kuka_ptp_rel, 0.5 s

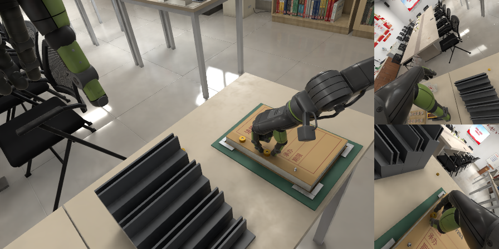R joints 55 83 -68 130 -131 58 -127, 407 -311 48, 0 -1 -100, 100 8 0, 8, tips 16 30 124, 15 62 126, 6 45 70, -10 41 62, -21 40 56. L joints 112 7 -53 69 61 -115 50, 515 29 450, 0 0 -100, -100 0 0, 96, tips 15 12 123, 21 -106 124, 4 -106 125, -13 -107 122, -28 -104 102. Torso joints 336. Camera 270 132 567, 49 -57 -66, -83 -53 -16

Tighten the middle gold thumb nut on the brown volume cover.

R: GRIP(1.1)
R: SET_thumb({thumb_x -13.7, thumb_y 7.7, thumb_z -0.4})
R: SET_index({index_x 12.9, index_y -8.1, index_z -0.4})
